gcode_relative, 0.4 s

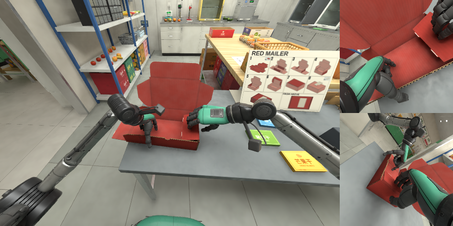R 470 -82 73, 28 23 -93, 8 96 26, 39, tips 15 21 124, 21 77 126, 4 74 125, -12 73 121, -28 75 109. L 455 105 28, -24 -16 -96, -97 8 23, 65, tips 18 9 123, 16 -99 126, 6 -44 74, -10 -40 66, -21 -39 60. Base. Head 4 32. Camera 176 7 442, 71 6 -70, 7 -100 -1

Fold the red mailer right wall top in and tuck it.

T1 G91 G1 X0.0 Y0.0 Z0.0 A0.0 B0.0 C0.0 S22.7
T1 M100 (index) -0.3 -7.4 -2.1
T1 M100 (middle) 0.2 -1.0 0.9
T2 G91 G1 X0.0 Y0.0 Z0.0 A0.0 B0.0 C0.0 S62.8
T2 M100 (index) -0.8 -2.8 -0.8
